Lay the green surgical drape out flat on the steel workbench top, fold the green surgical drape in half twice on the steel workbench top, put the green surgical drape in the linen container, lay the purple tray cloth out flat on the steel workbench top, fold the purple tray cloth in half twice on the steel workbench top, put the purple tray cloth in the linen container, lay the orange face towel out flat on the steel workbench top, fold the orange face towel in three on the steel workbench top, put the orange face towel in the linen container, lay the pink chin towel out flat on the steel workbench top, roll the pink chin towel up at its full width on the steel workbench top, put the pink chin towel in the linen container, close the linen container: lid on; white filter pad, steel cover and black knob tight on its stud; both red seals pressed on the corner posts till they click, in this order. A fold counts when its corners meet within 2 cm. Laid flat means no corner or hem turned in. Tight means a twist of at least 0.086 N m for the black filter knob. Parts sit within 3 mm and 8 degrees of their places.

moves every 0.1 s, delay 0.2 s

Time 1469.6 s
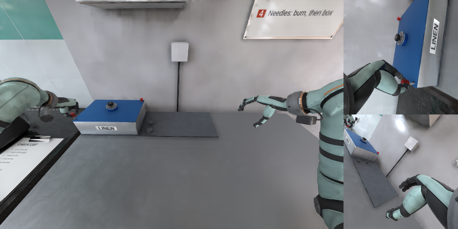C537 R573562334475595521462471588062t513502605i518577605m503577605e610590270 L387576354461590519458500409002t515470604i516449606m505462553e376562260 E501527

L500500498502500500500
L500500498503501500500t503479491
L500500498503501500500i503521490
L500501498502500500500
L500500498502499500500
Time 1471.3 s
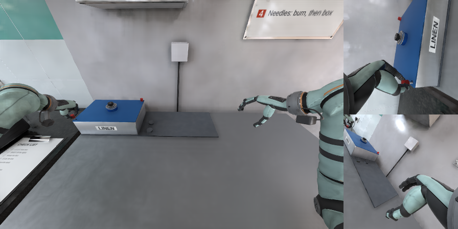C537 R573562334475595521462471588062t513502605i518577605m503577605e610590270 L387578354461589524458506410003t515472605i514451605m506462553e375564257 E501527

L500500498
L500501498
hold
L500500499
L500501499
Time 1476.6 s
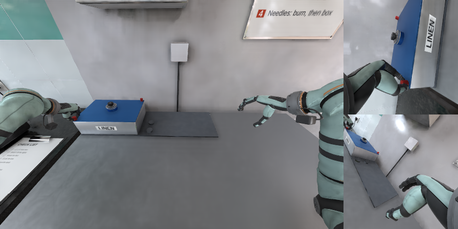C537 R573562334475595521462471588062t513502605i518577605m503577605e610590270 L387582354461589524458506410002t513471604i513450605m506462553e375566257 E501527

L499498499
hold
L499497499
hold
hold
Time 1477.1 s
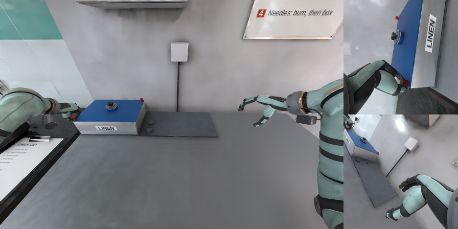C537 R573562334475595521462471588062t513502605i518577605m503577605e610590270 L387581354461589524457505410002t514471604i513450605m506462553e375566256 E501527

hold
hold
hold
L500498499
hold
hold
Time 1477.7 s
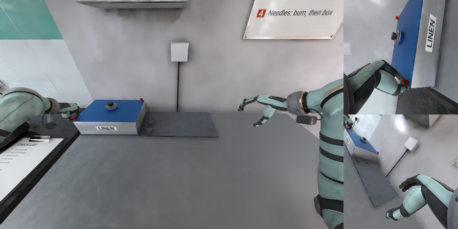C537 R573562334475595521462471588062t513502605i518577605m503577605e610590270 L387581354461589524458505410002t515471604i513450605m506462553e375566256 E501527

hold
Lt502478491i504521491
Lt500492498i501508498
Lt500501500i500499500
Lt500501500i500499500
Lt500502500i500499500
Lt500502500i500498500
Lt500503499i500497499
hold
Lt500502500i500499500m500501502
Lt499501500m500500505
Lt499505500i500496500m500500506
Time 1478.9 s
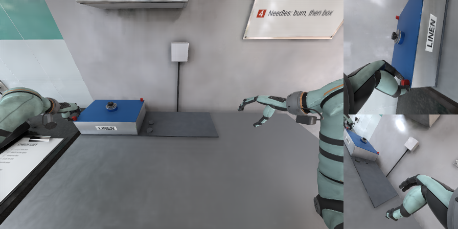C537 R573562334475595521462471588062t513502605i518577605m503577605e610590270 L387581354461589524458506410009t515475604i513445605m506462553e376566256 E501527

Lt499509500i500492500m500501506
Lt499508500m500500503
Lm500500502
Li500498500m500500503
hold
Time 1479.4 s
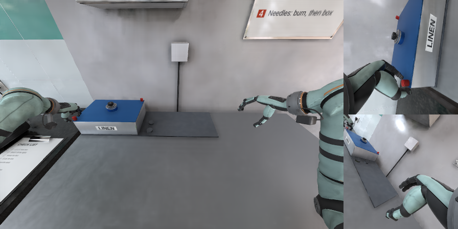C537 R573562334475595521462471588062t513502605i518577605m503577605e610590270 L387581354461589524458506410020t513483604i513438605m506463560e376566256 E501527

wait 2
L501495498
L501491498
L502485497
L504481496t500503500i500497500
L507478493498499498500t500506500i500494500
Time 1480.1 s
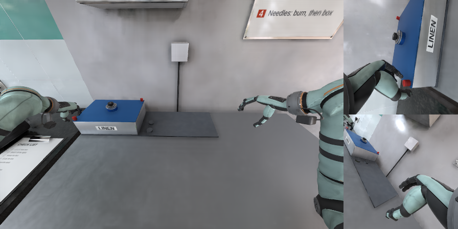C537 R573562334475595521462471588062t513502605i518577605m503577605e610590270 L387580354461589524458506410022t513485604i513437605m506464563e375565257 E501527

L512477490495498495500t500503500i500498500
L519477484494497493500t500506500i500494500
L525477479494497493500t500502500i500498500
L528479478494497493500t500507500i500493500
L530482478494497493500t500502500i500498500
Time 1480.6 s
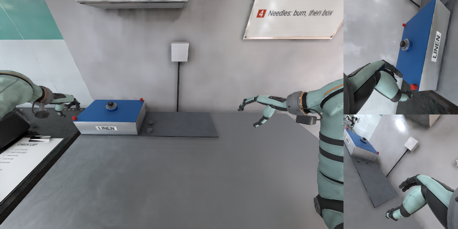C537 R573562334475595521462471588062t513502605i518577605m503577605e610590270 L394568348467593516461502408030t513490604i513431605m506463563e375555257 E501527

L531485480495497492500t500507500i500494500
L531487483496498492500t500502500i500498500
L532489484497498493500t500507500i500493500
L532491485498498493500t500502500i500498500
L525494488498498494500t500507500i500493500
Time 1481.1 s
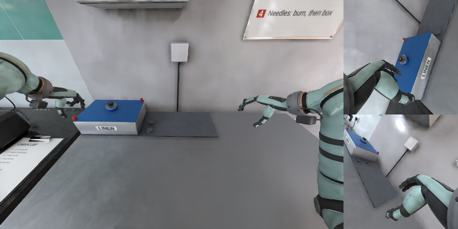C537 R573562334475595521462471588062t513502605i518577605m503577605e610590270 L409560339478597507466499406039t513496604i513425605m506463563e375548258 E501527

L517496492498499496500t500511499i500490499
L509498496t500511499i500489498
L502499498500500499500t500508499
L500499499
hold
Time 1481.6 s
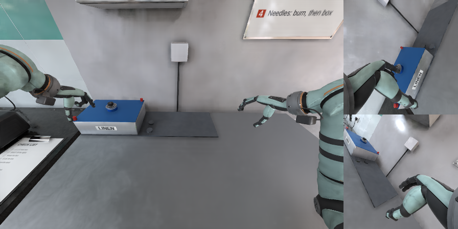C537 R573562334475595521462471588062t513502605i518577605m503577605e610590270 L421558334486599504468499405056t513507604i513413605m506463563e376545260 E501527

hold
hold
hold
hold
hold
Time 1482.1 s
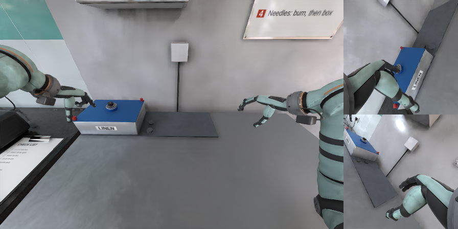C537 R573562334475595521462471588062t513502605i518577605m503577605e610590270 L421558334486599504468499405059t513510603i513413605m506463563e376546260 E501527

hold
hold
hold
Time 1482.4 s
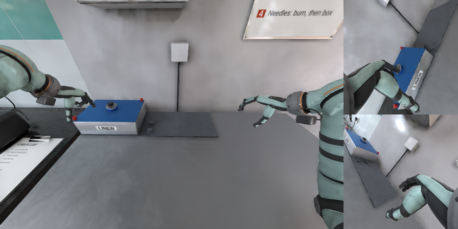C537 R573562334475595521462471588062t513502605i518577605m503577605e610590270 L421558334486599504468499405059t513510603i513413605m506463563e376546260 E501527

hold
hold
hold
hold
hold
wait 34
done
